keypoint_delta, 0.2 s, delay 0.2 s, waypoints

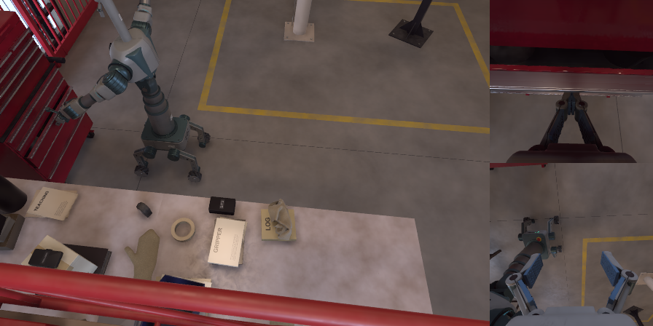R -901 1147 1886, 0 100 0, 12 0 99, 96. L -1324 1669 1394, -67 74 8, 12 0 99, 0. Base. Camera 1727, -1 84 54, 100 1 0

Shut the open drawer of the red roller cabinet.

R500500500 L489500501499499505498499496 B500500500
